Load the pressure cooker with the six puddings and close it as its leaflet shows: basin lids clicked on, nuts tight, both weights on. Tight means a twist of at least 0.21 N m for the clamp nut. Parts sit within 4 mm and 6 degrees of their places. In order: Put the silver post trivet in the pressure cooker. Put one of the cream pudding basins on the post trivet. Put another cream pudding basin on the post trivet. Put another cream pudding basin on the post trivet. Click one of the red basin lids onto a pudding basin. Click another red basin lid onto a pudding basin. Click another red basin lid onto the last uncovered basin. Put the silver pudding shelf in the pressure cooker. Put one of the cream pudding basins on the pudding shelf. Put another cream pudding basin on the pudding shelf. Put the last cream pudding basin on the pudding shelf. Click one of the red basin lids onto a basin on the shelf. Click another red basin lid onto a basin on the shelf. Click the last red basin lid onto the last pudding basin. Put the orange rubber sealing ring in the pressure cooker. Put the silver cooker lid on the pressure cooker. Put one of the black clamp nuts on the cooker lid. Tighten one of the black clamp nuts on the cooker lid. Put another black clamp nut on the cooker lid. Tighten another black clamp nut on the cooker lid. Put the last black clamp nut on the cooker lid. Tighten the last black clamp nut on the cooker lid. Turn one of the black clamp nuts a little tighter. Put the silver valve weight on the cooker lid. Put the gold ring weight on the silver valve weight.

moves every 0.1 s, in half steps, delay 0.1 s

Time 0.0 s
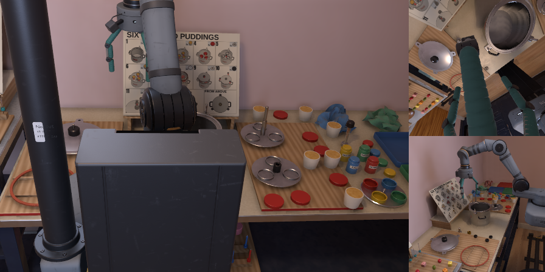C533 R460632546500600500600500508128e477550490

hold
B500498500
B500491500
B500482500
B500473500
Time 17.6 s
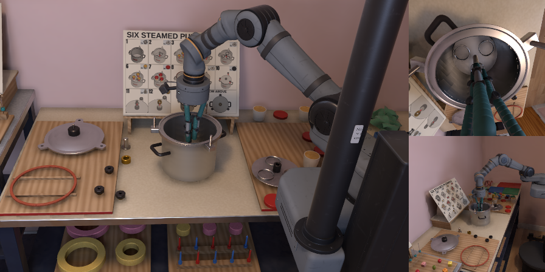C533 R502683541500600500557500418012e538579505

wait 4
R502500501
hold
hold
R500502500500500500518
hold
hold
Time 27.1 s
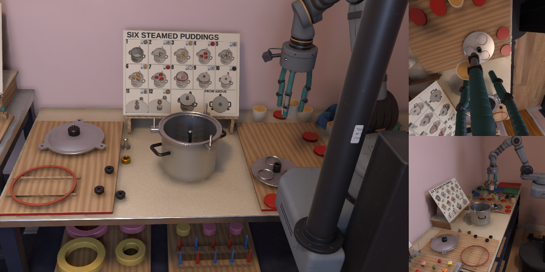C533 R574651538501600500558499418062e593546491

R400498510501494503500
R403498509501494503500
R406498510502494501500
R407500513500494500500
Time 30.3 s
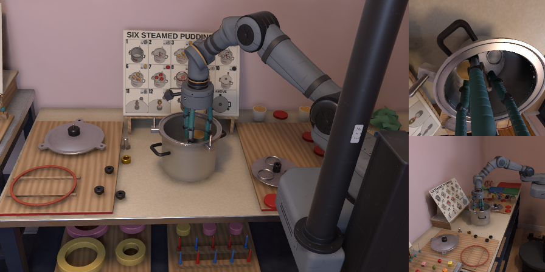C533 R506691546500600500567500426062e540584509

R500524500
R500512500
hold
hold
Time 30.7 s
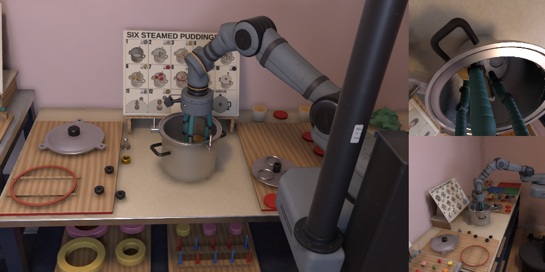C533 R506695546500600501567500426062e539587510

hold
R498500499
R498502499
R498504499
R500504500
R500504500
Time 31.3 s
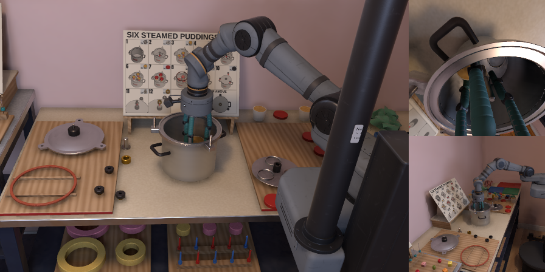C533 R506696546500600500567500426062e538587510

R502504501
R500504500
R500504500
R500504500
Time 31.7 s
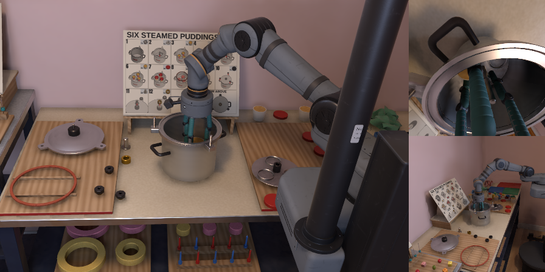C533 R506697546500600500567500426062e538588511

R500504500
R500504500
R501504498
R501504498
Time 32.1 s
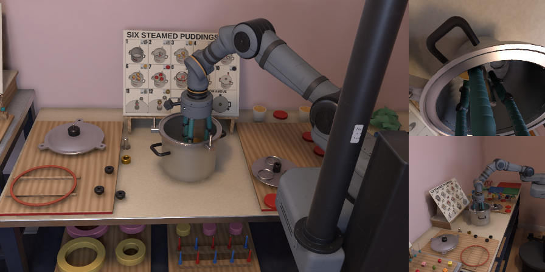C533 R506698546500600501567500426062e538589511

R500504500
R500500500
hold
hold
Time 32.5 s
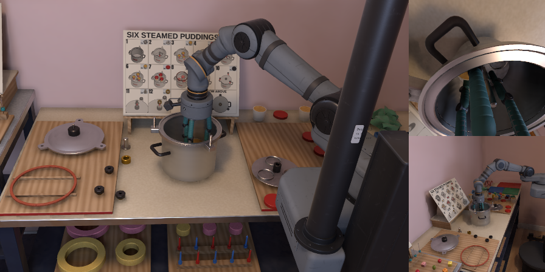C533 R506698546500600501567500426062e538589511

hold
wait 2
R500500500498500499506
hold
hold
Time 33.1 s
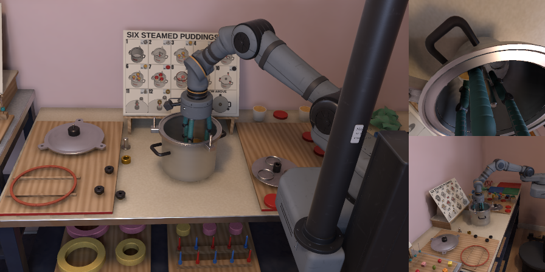C533 R506698546501600500567500426066e538589511

hold
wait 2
R500484500
R501466498
R503452499
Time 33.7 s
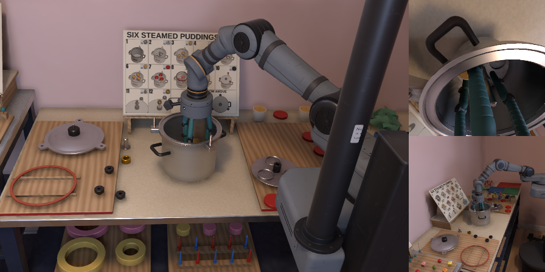C533 R506697546501600500567500426068e538588511

R502446501
R499442502500500500500
R498442499
R501442498
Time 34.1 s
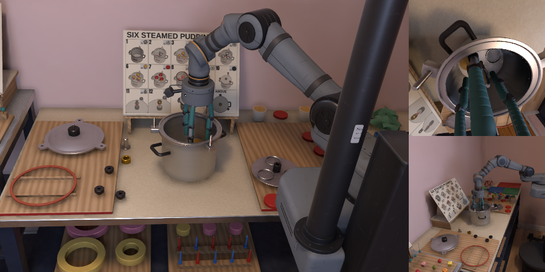C533 R506685546500600500567500426068e540581508

R503448499
R502470501
R500492500
hold
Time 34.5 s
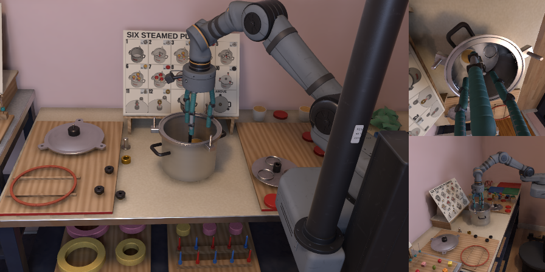C533 R506675546500600500567500426068e542575506

hold
R500482500
R500462500
R500442500
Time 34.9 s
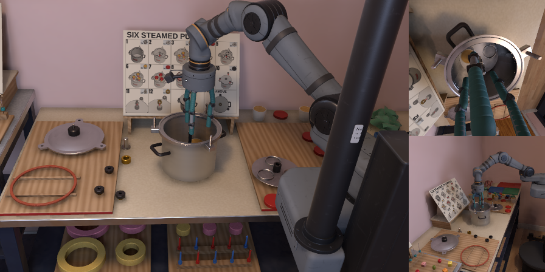C533 R506673546500600500567500426068e542575506

R504430502500500500507
R521426501
R546432502
R571460505
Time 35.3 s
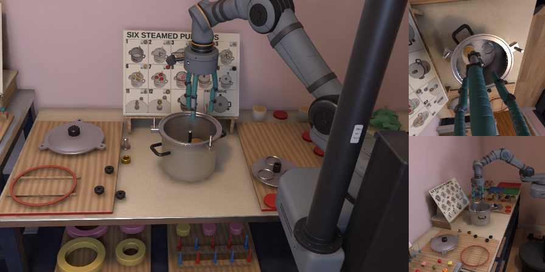C533 R508659546500600501567501426074e546568503

R590488507
R596502508
R595506506
R596508504
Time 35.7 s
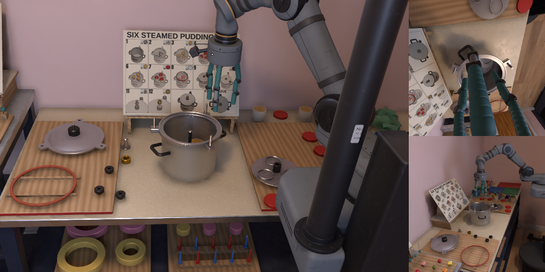C533 R526654547500600501567501426075e559559502

R595510506
R594516507
R591520508
R590520507
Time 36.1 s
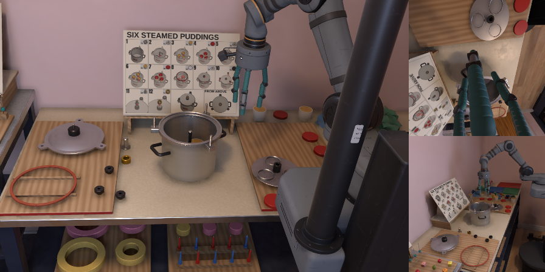C533 R547656548500600501567501426075e573555502

R590522506
R590528506
R590530507
R589532505
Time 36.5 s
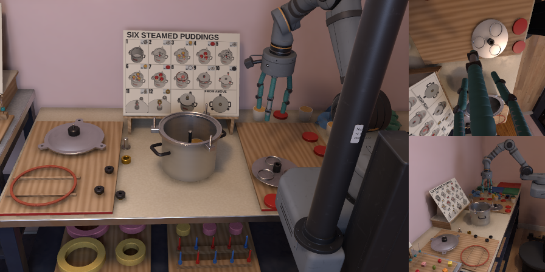C533 R567662549500600500567500426075e584554504

R589532505
R589532505
R590534506
R591534508
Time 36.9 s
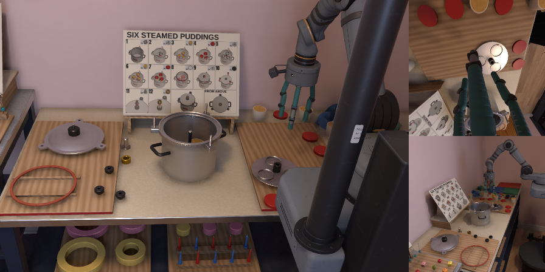C533 R587669550500600500567500426075e595555507

R590534507
R588532507
R583532507
R573532506
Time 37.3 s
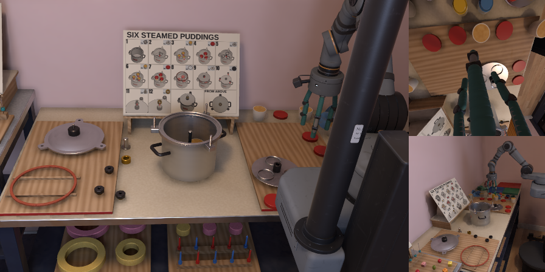C533 R607677551500600500567500426075e608559512

R558532504
R535536501
R514540502
R504536502
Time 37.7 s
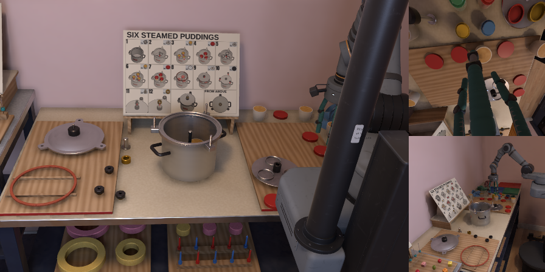C533 R620684552500600500567500426075e616564516

R500526500
R498514499
hold
hold
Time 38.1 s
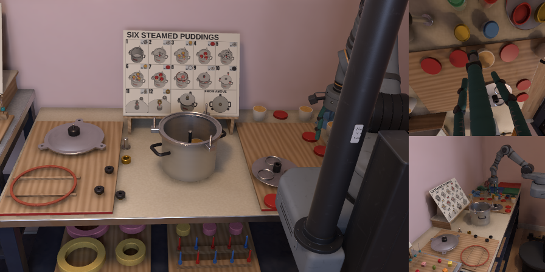C533 R620690552500600500567500426075e617568519

hold
R499512497
R498524495500500500494
R497532496
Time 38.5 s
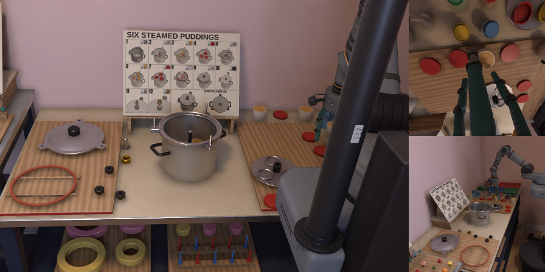C533 R620692552500600500567500426075e617568519

R499534497
R501528498500500500504
R500520500
R498512499
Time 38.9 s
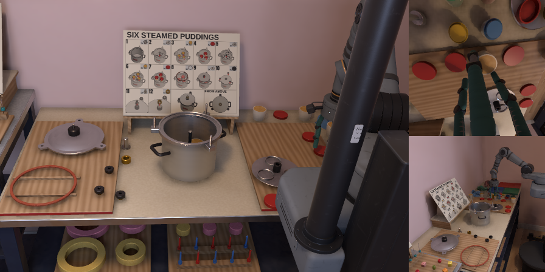C533 R620699551500600500567500426071e617573523

hold
hold
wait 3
R500500500500500500490
hold
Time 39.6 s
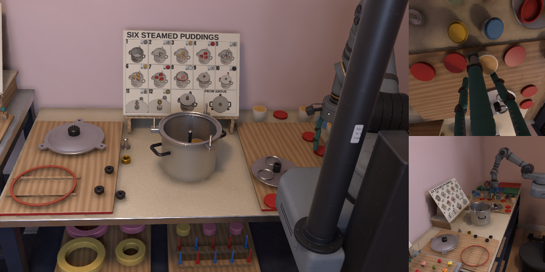C533 R620700551500600500567500426069e617574523

hold
hold
hold
hold
R500482500
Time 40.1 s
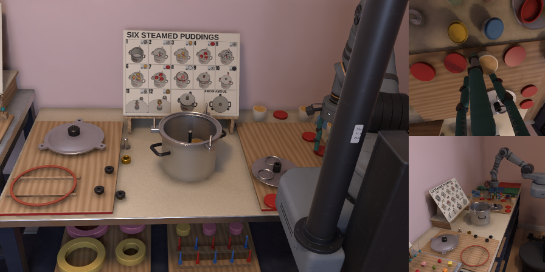C533 R620700551500600500567500426061e617574523

R500466500
R496456498
R492454498
R484446497
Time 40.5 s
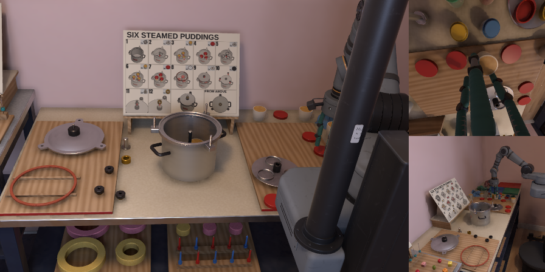C533 R619694551500600500567500426061e616569520

R478436494
R471424495
R467416495
R463414493
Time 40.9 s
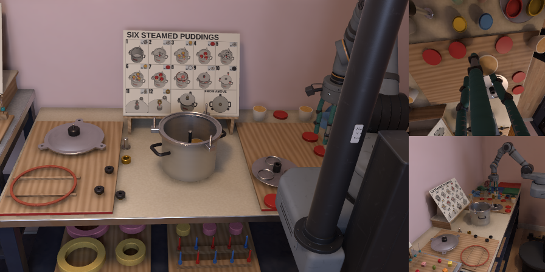C533 R615679550500600501567500426061e612560512

R461416493
R452422493e480470455
R442430492
R429444490
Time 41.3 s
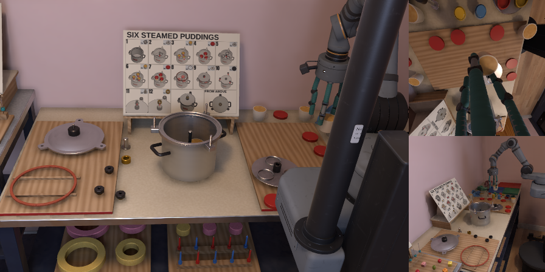C533 R606661549500600501567501426061e607551501

R417460489
R411478486
R410492488
R409496487
